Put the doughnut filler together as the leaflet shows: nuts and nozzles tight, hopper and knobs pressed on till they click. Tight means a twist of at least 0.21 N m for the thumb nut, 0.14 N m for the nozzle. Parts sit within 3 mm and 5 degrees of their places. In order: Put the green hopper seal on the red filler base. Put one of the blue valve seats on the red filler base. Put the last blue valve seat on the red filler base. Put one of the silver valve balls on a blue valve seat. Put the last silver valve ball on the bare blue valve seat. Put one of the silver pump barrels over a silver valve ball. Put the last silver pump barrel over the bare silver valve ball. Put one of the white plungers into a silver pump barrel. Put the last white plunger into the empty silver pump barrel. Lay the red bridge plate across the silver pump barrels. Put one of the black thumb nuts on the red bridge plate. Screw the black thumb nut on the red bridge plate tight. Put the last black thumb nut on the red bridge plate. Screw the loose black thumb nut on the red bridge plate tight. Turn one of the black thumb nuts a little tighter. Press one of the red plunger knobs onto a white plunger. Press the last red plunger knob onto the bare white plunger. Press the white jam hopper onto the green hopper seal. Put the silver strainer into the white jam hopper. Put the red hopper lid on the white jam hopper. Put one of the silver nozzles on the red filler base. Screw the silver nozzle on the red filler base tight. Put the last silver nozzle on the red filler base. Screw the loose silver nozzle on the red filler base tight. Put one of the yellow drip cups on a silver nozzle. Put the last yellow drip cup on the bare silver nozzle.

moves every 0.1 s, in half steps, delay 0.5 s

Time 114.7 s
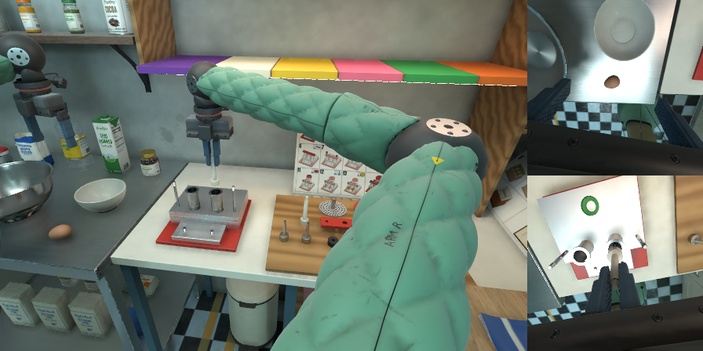C530 R465589417500600500599500486011e556544329 L360576421499600500595500467110e261555350

R501512497
R501508497
R501506497
R502504496
R502502496
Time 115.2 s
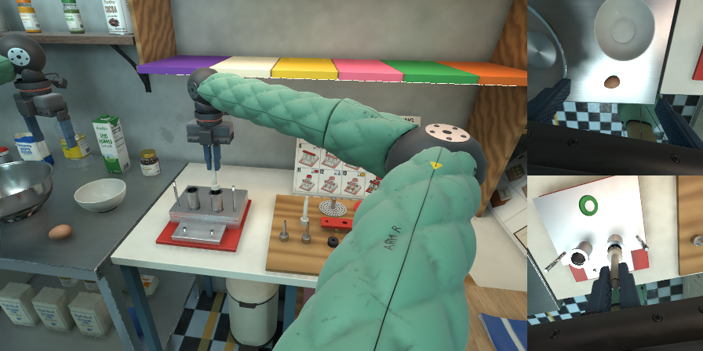C530 R465593417500600500599500486011e557546329 L360576421499600500595500467110e261555351

hold
hold
hold
R501498497
R501502497
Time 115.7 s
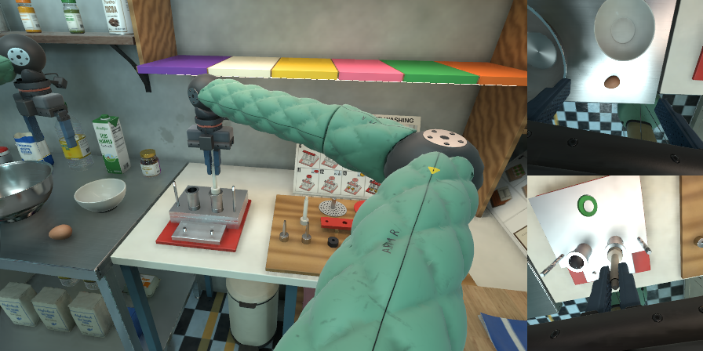C530 R465596417500600500599500486011e557547329 L360576421499600500595500467110e261555351

R501514497e489512509
R502526496e493516507
R502538496e494522506
R501544497
R501538497
R501524497
R501510497
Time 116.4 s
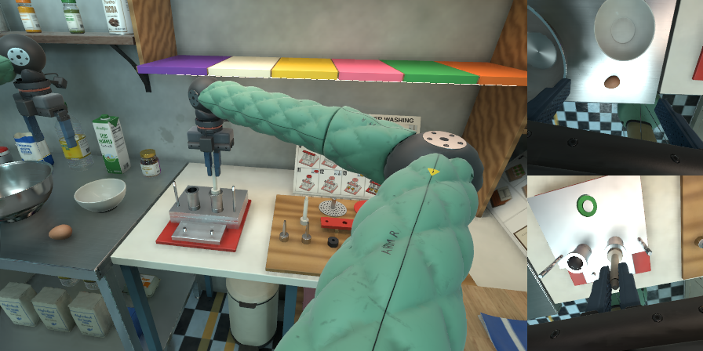C530 R465599417500600500599500486011e557548329 L360576421499600500595500467110e261555351

hold
hold
hold
R501498497500500500515
R501498497500500500510
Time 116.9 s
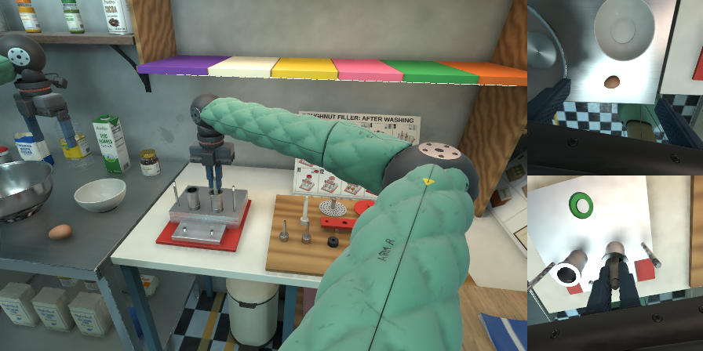C530 R465608417500600500599500486011e557553329 L360576421499600500595500467110e261555351

hold
hold
hold
hold
R501484497
R501472497
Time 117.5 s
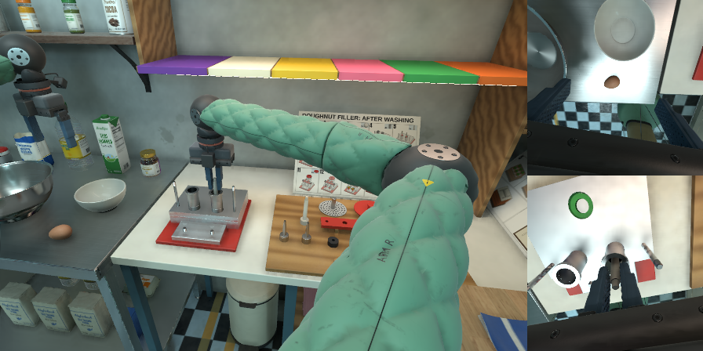C530 R465608417500600500599500486021e557553329 L360576421499600500595500467110e261555351

R501450497
R507438496
R530434495e504476495
R559444495501502502503e521480481
R588464492e539490468
R605482493500500500505e542506465
R615496494e546510460
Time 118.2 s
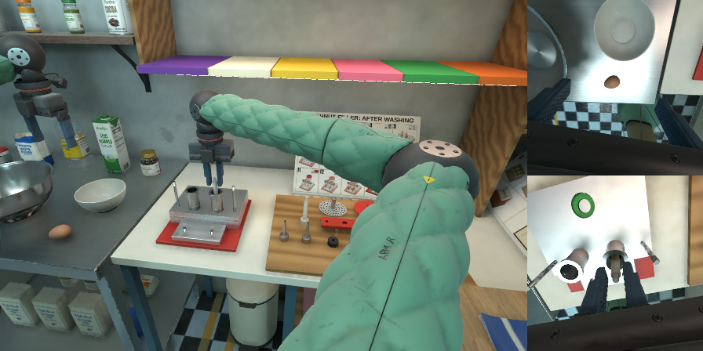C530 R465602417500600500599500486021e557549329 L360576421499600500595500467110e261555351

R611506494e541514464
R614512492e543520460
R612516492e542520458
R614524492e537520462
R608530494500500500505
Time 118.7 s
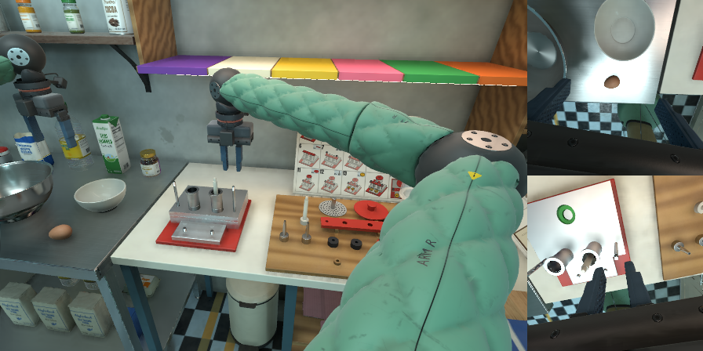C530 R484592416500600500599500486026e569546319 L360576421499600500595501467110e261555351

R598536493
R588538495
R563540495
R546540497502500499497
R524532496e499518503
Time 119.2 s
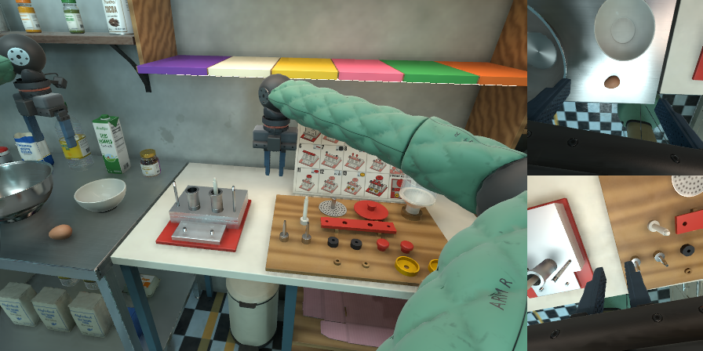C530 R512597415500600500599500486026e581550306 L360576421499600500595500467110e261556350

R514524496e495510508
R505510497
hold
hold
hold
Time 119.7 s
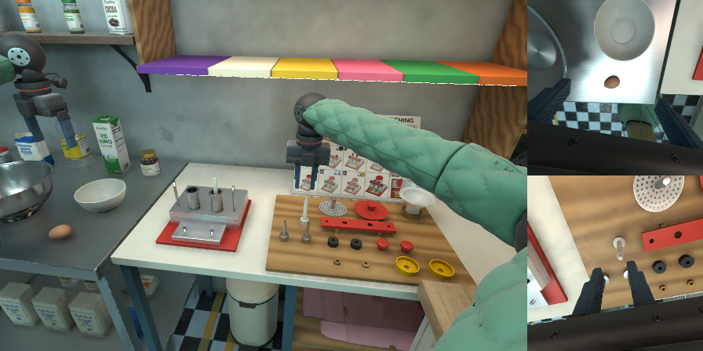C530 R530608415500600500599500486029e587555300 L360576421499600500595500467110e261555350

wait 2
R501510497
R501526497
R499542496
R501548497
R502542496
R501530497
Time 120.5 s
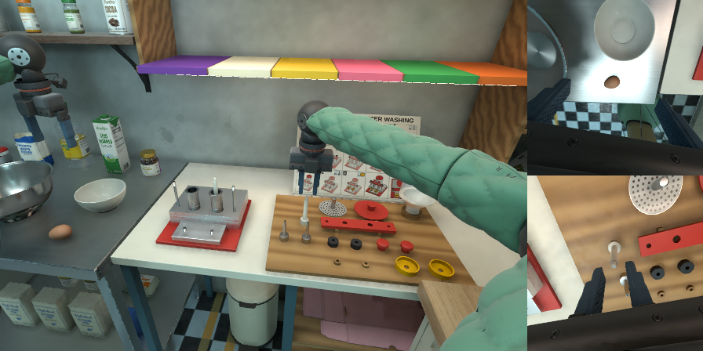C530 R531610415500600500599500486028e587556300 L360576421499600500595500467110e261555350

R501512497
hold
hold
R501498497500500500479
hold
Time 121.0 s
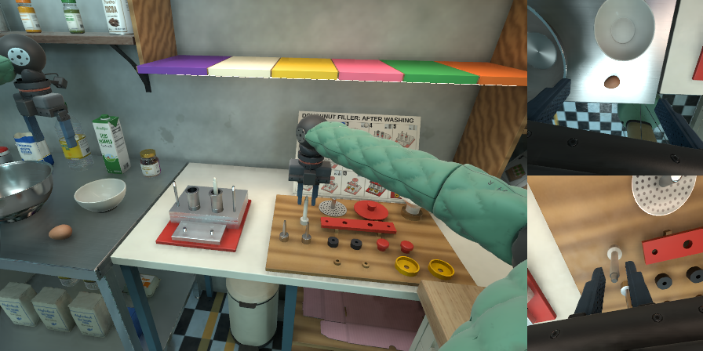C530 R531621415500600500599500486028e587561300 L360576421499600500595500467110e261555350

hold
hold
hold
hold
R501498497500500500496
hold
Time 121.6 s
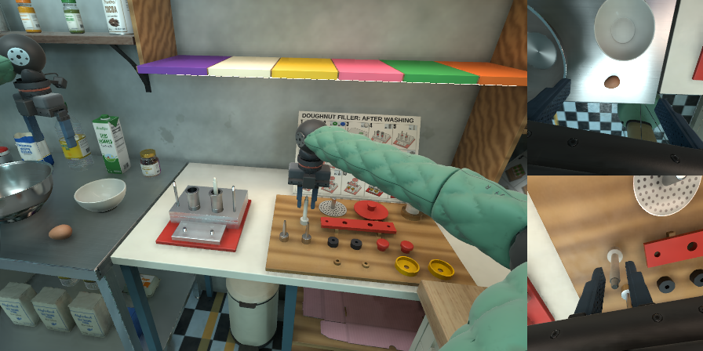C530 R531622415500600500599500486013e587562300 L360576421499600500595500467110e261555350

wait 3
R501486497
R501472497
R492452498e488480518 Le509504511
R477438498e484474520
R453424502e476470532 Le512500511
R437422503e469474540
R420416505e461466547
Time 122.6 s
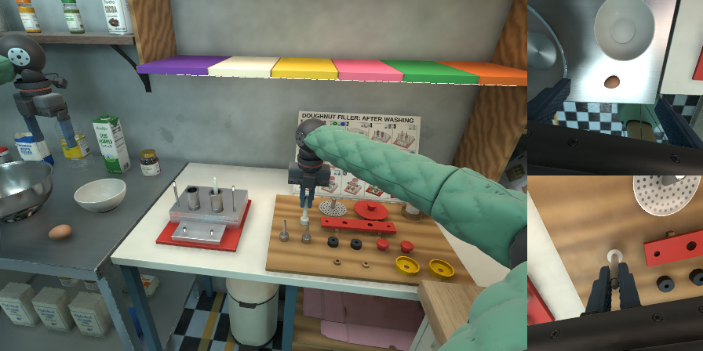C530 R531620415500600500599500486011e587561300 L360576421499600500595500467110e261555350

R416430500e458474549
R408432502e453476552
R407436504e448476556
R403442506e443472556
R401444505
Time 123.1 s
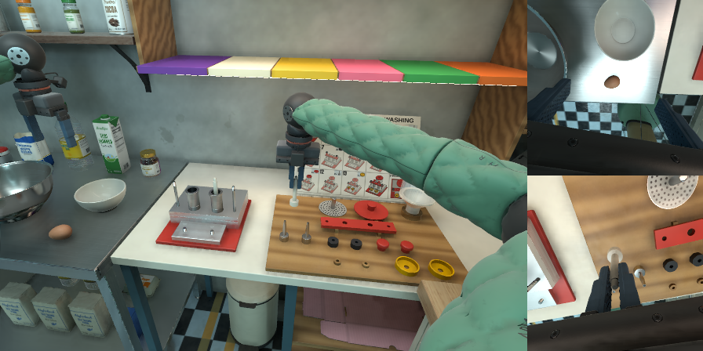C530 R518603416500600500599500486011e582552305 L360576421499600500595500467110e261555350

R402450504
R400452503
R398460502e430482558
R393466501e426484558
R393478501e425492556
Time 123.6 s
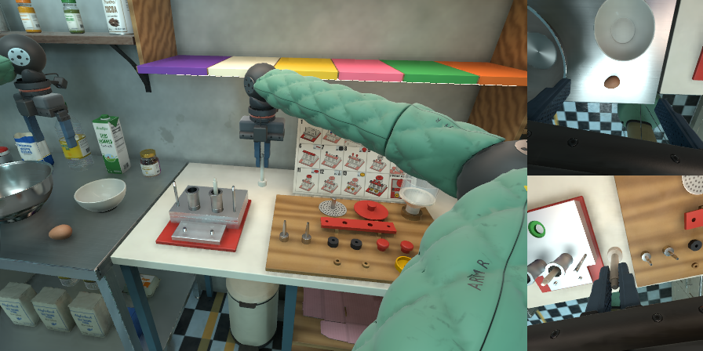C530 R493587417500600500599500486011e571543317 L360576421499600500595500467110e261555350

R391490502e423500555
R403510501e429504549
R417526501
R445540500
R468544499
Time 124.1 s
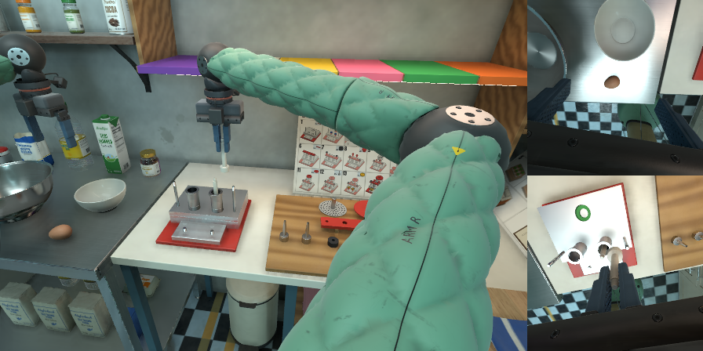C530 R466578418500600500599500486011e555538329 L360576421499600500595500467110e261555350

R491534497
R498522497
R501510497
hold
hold
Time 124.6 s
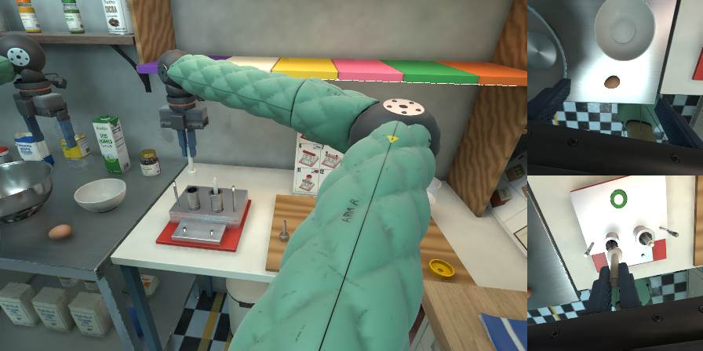C530 R448586419500600500599500486011e544540336 L360576421499600500595500467110e261555351

hold
R501502497
R499508496
R499514496
R501514497
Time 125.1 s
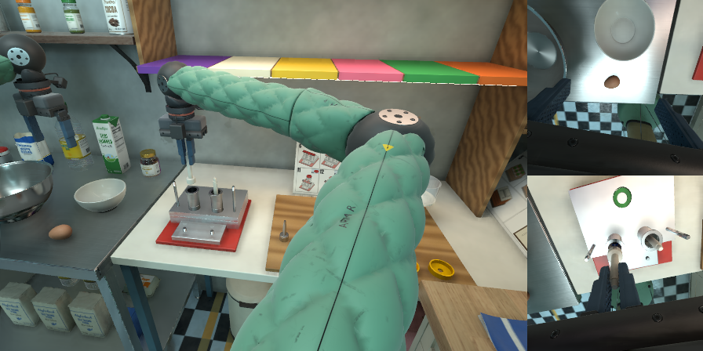C530 R447590419500600500599500486011e544543337 L360576421499600500595500467110e261555350

R502516496
R502516496
R501512497
R501508497
R501506497e488506508
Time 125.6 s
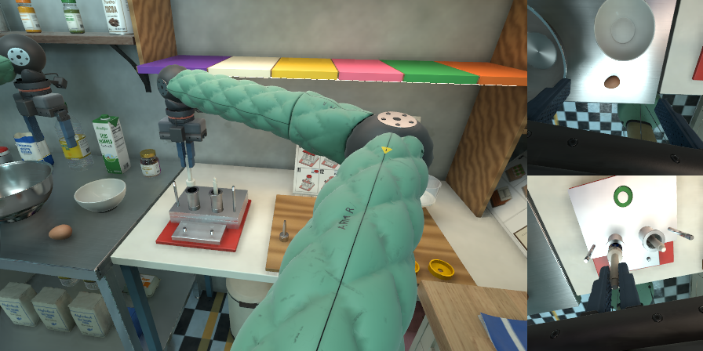C530 R447592419500600500599500486011e544544337 L360576421499600500595500467110e261555351

R502504496
R502500499
hold
hold
hold
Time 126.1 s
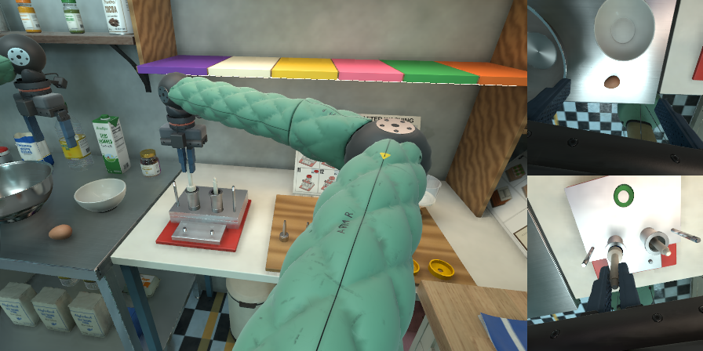C530 R447596419500600500599500486011e544546337 L360576421499600500595500467110e261555351

R502498496
R502500496
R502512496
R502526496
R502540496
R502544496
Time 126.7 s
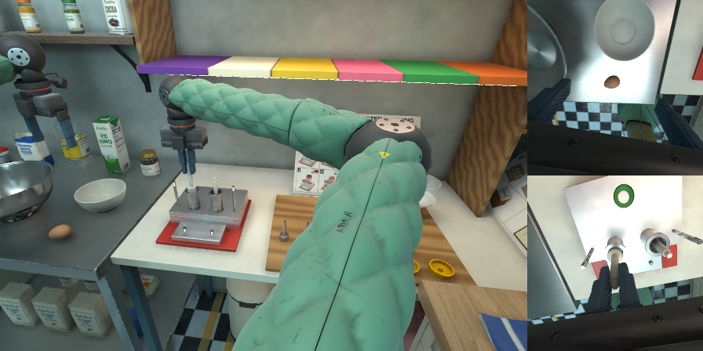C530 R447597419500600500599500486011e544546337 L360576421499600500595500467110e261555351

R502536496
R501524497
R501510497
hold
R501498497
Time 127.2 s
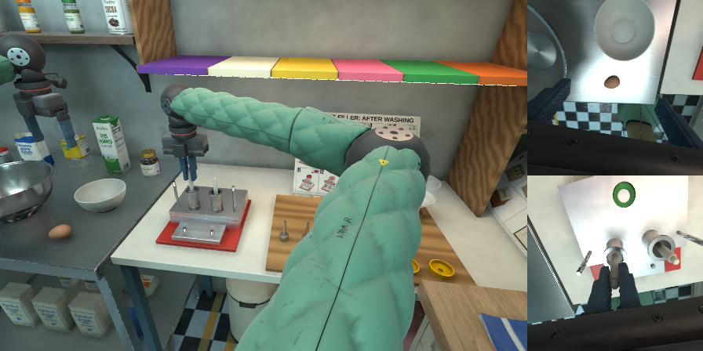C530 R447605419500600500599500486011e545550337 L360576421499600500595500467110e261555351

hold
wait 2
R501498497500500500514
R501498497500500500510
hold
hold
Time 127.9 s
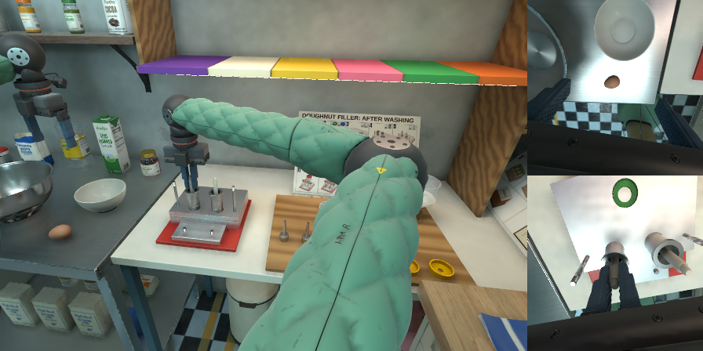C530 R447608419500600500599500486011e545552338 L360576421499600500595500467110e261555351

R502496496
hold
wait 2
R501486497e489496505
R501472497e489486505
R501448497
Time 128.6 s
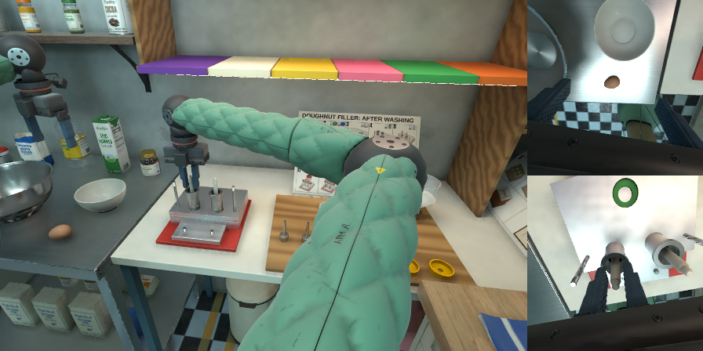C530 R447608419500600500599500486021e545553338 L360576421499600500595500467110e261555351

R506432498500498500500
R532436494500490500500
R561446491500478500505
R589462490501468502500
R605480489500460500510e556502461
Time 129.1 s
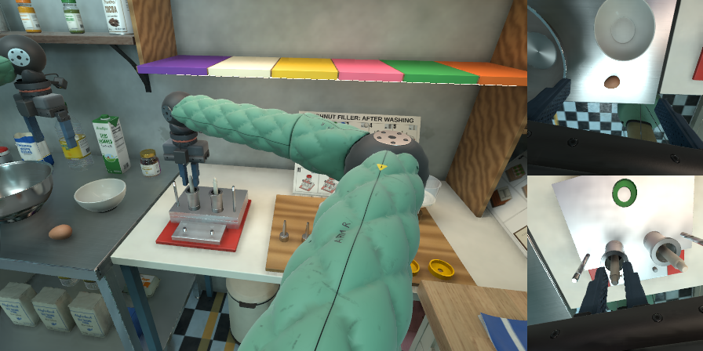C530 R447603419500600500599500486021e545549337 L360576421499600500595500467110e261555351

R616496487500458500500e558510460
R614500488500458500506e555514459
R613508486500458500500e555520457
R611510487500458500506
R614512488499458498500
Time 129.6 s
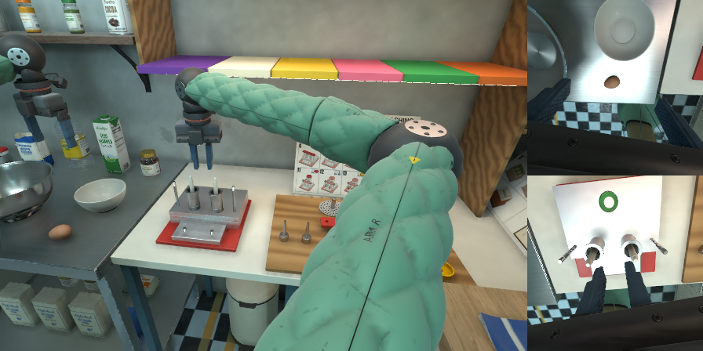C530 R464592418500600500600500507031e556545330 L360576421499600500595501467110e261555351

R614516488499458498505
R611520487500458500500e540518459
R610522486500458500506
R613522486500458500500
R613526486500458500500
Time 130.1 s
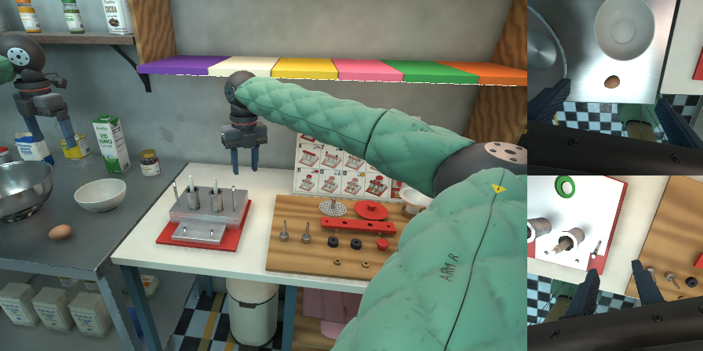C530 R493595415500600500590500544043e572549316 L360576421499600500595500467110e261555350

R611528487500460500500e529522464
R612530489500460500500e526518466
R611532487502460499500e525518465
R607536488502460499505
R609540488502460499500
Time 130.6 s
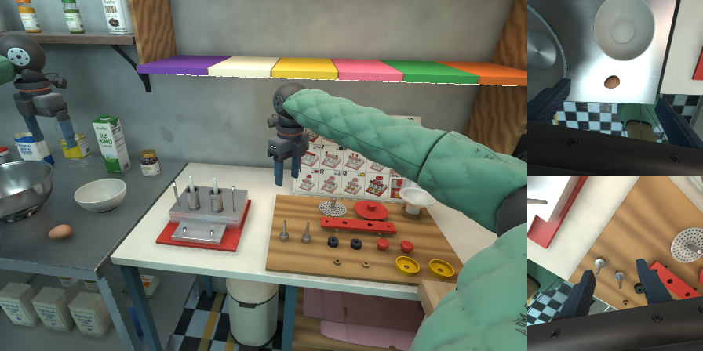C530 R521601413499600500568501573054e585553302 L360576421499600500595500467110e261555350

R603542490500462500500
R595548488500464500497e511522483
R579548489500470500500
R561544491502478499500
R542544492502484499500
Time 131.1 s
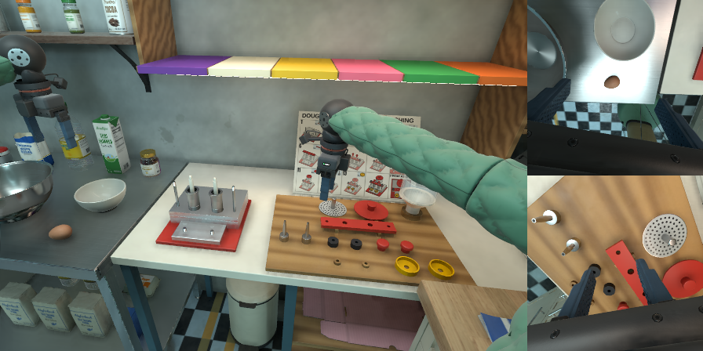C530 R549610410500600500538500593059e593558291 L360576421499600500595500467110e261556350

R522530497
R512522497500496500500
R503512498
hold
hold
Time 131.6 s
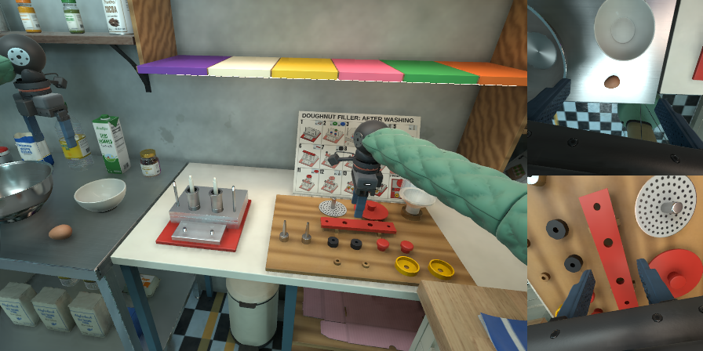C530 R567623408500600500514500599056e596563284 L360576421499600500595501467110e261555350

hold
R501506494
R499516491
R499526491
R498528494
R499526496
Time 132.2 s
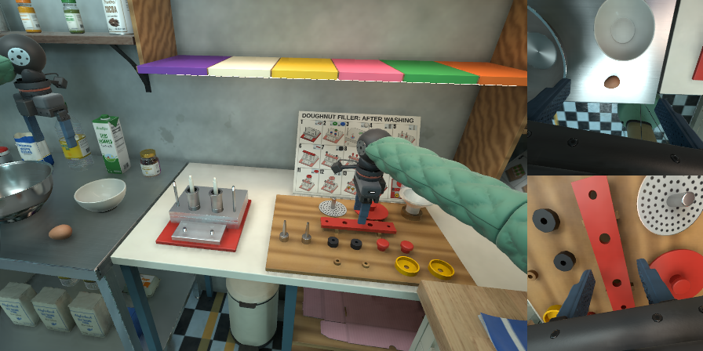C530 R569626409500600500513500599056e596565284 L360576421499600500595500467110e261555350

R501520497
hold
R501500497
R501496497500500500474
hold
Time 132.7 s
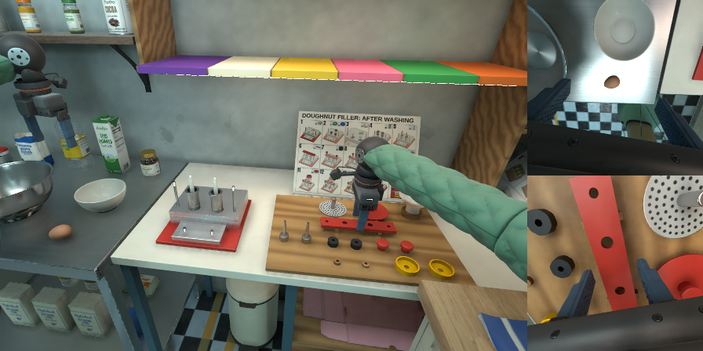C530 R569633408500600500513500599056e597568284 L360576421499600500595500467110e261555350

hold
R501498497
hold
hold
hold
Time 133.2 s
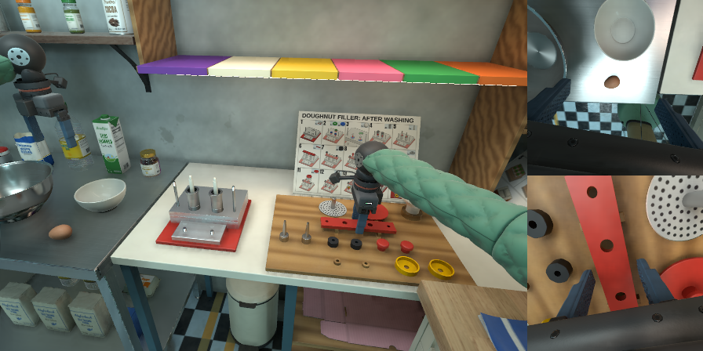C530 R569634408500600500513500599040e597568284 L360576421499600500595500467110e261555350

hold
hold
R499500496
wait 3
R501488497e493494514
R499474498
R488452500
R471438500
R446426502
R426428503
